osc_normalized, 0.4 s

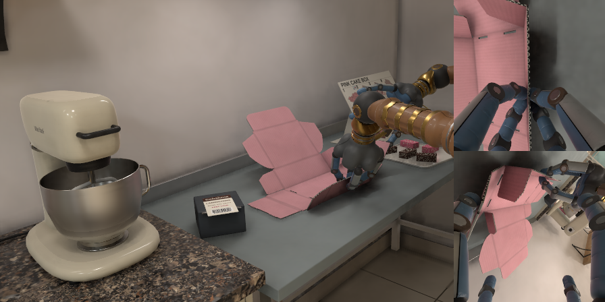R 443 -222 1042, 37 83 -41, 17 37 91, 195, tips 0 -111 179, 110 0 179, 0 110 179, -110 0 179. L 398 -11 903, 37 -30 -88, -79 -59 -13, 2, tips 0 8 179, 14 -2 176, 2 -13 178, -9 -2 180. Base. Camera -216 995 1351, 73 -63 -27, -67 -74 -8

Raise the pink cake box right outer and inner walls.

[0.055, 0.196, 0.193, 0.002, -0.002, 0.070, -0.99, 0.000, 0.006, -0.005, 0.000, 0.000, 0.000, 0.000, 0.000, 0.000, 0.000, 0.000, 0.000, 0.000, 0.000, 0.000, 0.000, 0.000, 0.000, 1.00, 0.000, 0.000, 0.000, 0.000, 0.000, 0.000, -0.006, -0.005, 0.000, 0.001, -0.006, -0.007, 0.000, 0.000, 0.000]
